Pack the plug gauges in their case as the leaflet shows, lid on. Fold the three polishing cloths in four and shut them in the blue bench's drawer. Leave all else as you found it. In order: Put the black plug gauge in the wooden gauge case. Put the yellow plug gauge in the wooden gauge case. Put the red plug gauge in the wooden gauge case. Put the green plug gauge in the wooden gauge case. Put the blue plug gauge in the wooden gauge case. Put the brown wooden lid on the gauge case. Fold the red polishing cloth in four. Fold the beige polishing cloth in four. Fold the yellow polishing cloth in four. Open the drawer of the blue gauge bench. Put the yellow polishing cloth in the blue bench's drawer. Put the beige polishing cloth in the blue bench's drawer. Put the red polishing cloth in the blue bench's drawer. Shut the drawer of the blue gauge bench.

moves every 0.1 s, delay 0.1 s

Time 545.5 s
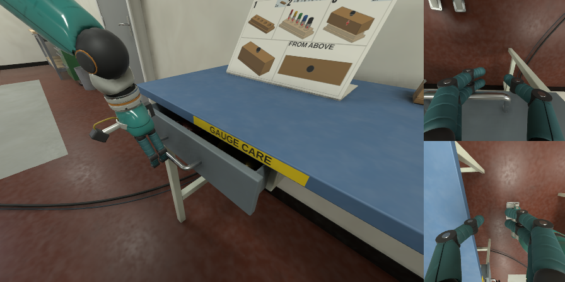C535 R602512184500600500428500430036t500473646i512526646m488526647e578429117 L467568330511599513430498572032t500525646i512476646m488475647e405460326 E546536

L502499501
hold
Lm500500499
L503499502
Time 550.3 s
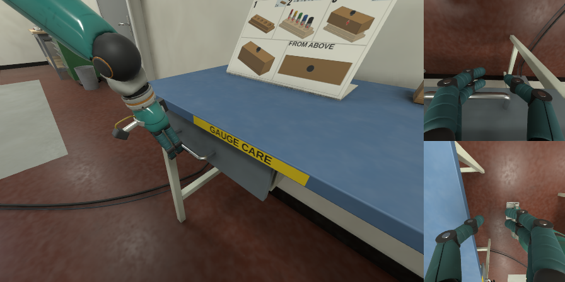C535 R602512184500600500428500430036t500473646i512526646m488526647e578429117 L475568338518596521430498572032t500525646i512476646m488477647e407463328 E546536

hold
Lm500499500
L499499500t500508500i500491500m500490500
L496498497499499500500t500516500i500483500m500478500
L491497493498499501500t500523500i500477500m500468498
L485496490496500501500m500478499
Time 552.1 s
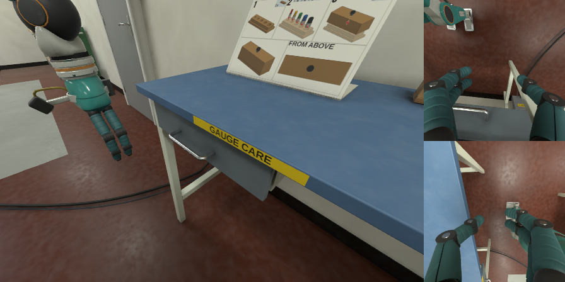C535 R602512184500600500428500430036t500473646i512526646m488526647e578429117 L446553326508600496430508571080t500549646i512452647m488452647e397437313 E546536

L481483500494500503500
L482483500495500502500
L486486500496500502500
L489489501497500502500
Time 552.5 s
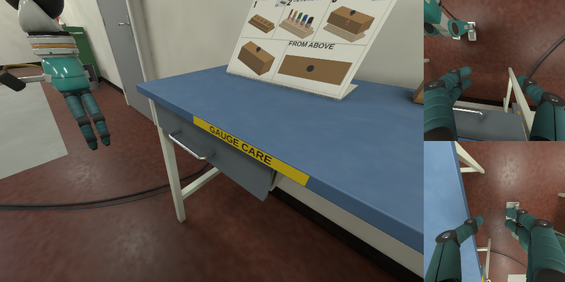C535 R602512184500600500428500430036t500473646i512526646m488526647e578429117 L438546326504599489429511570080t500549646i512452647m488452647e396430308 E546536

L493493502498500501500
L497497501
hold
hold
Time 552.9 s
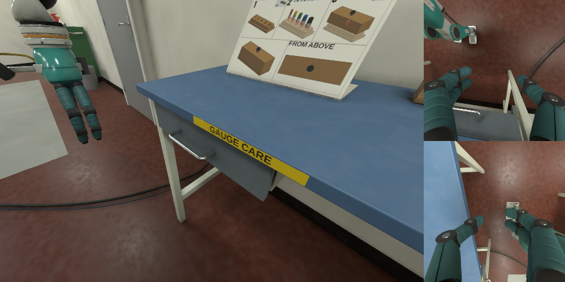C535 R602512184500600500428500430036t500473646i512526646m488526647e578429117 L437544326503599487429511570080t500549646i512452647m488452647e396428307 E546536

E491497
E468489
E435478
E407469
E393465
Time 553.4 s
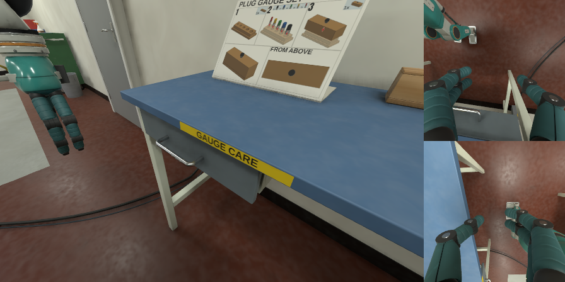C532 R608514200500600500441500420036t500473646i512526646m488526647e595430130 L421546314505599488419511557080t500549646i512452647m488452647e384430288 E536532

E400467
E426476
hold
hold
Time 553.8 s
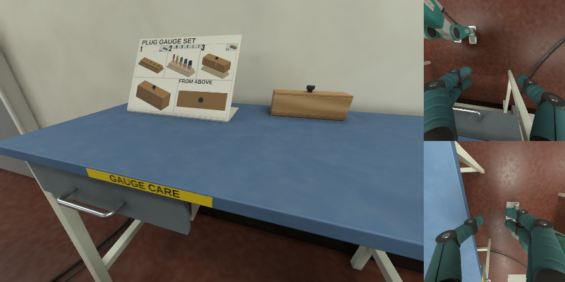C525 R610517242500600500477500403036t500473646i512526646m488526647e625433173 L394549275509599491403511521080t500549646i512452647m488452647e370433236 E514525

hold
hold
hold
hold
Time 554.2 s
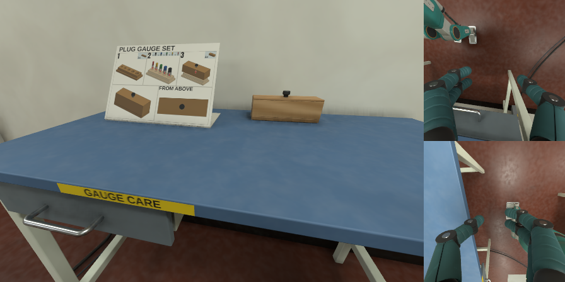C524 R609517246500600500480500402036t500473646i512526646m488526647e627434177 L392549271510599492402511518080t500549646i512452647m488452647e369433231 E511524

hold
hold
hold
hold
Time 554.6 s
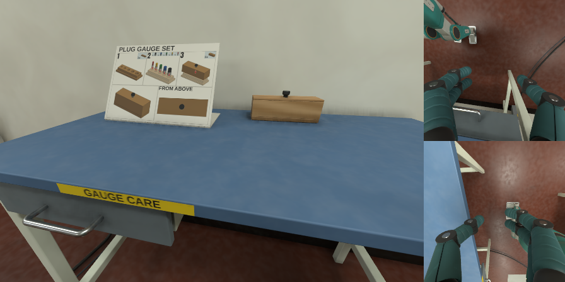C524 R609517246500600500480500402036t500473646i512526646m488526647e627434177 L392549271510599492402511518080t500549646i512452647m488452647e369433231 E511524

hold
hold
hold
hold
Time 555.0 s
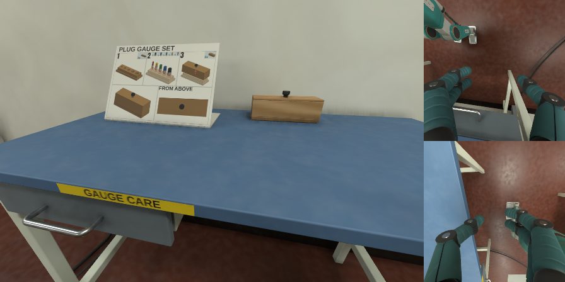C524 R609517246500600500480500402036t500473646i512526646m488526647e627434177 L392549271510599492402511518080t500549646i512452647m488452647e369433231 E511524

done
